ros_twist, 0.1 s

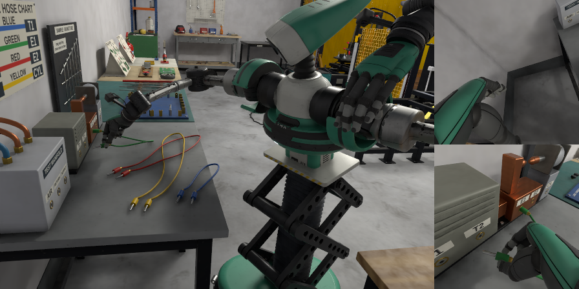R 551 -488 52, 47 6 -88, 1 -100 -6, 4, tips 16 33 125, 16 59 126, 6 45 62, -10 43 56, -22 42 51. L 338 351 362, 0 0 -100, -100 0 0, 96, tips 15 12 123, 21 -106 124, 4 -106 125, -13 -107 122, -28 -104 102. Base. Camera 880 645 520, -56 -74 -38, -81 58 5

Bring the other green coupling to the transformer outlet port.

right_twist: {linear: {x: 0.009, y: 0.000, z: 0.003}, angular: {x: 0.10, y: 0.07, z: -0.51}}
right_gripper: {position: 0.000}
right_thumb: {thumb_x: 0.000, thumb_y: 0.000, thumb_z: 0.000}
right_index: {index_x: 0.000, index_y: 0.000, index_z: 0.000}
right_middle: {middle_x: 0.000, middle_y: 0.000, middle_z: 0.000}
right_ring: {ring_x: 0.000, ring_y: 0.000, ring_z: 0.000}
right_little: {little_x: 0.000, little_y: 0.000, little_z: 0.000}
left_twist: {linear: {x: 0.000, y: 0.000, z: 0.000}, angular: {x: 0.00, y: 0.00, z: 0.00}}
left_gripper: {position: 0.096}
left_thumb: {thumb_x: 0.000, thumb_y: 0.000, thumb_z: 0.000}
left_index: {index_x: 0.000, index_y: 0.000, index_z: 0.000}
left_middle: {middle_x: 0.000, middle_y: 0.000, middle_z: 0.000}
left_ring: {ring_x: 0.000, ring_y: 0.000, ring_z: 0.000}
left_little: {little_x: 0.000, little_y: 0.000, little_z: 0.000}
cmd_vel: {linear: {x: 0.000, y: 0.000}, angular: {z: 0.00}}
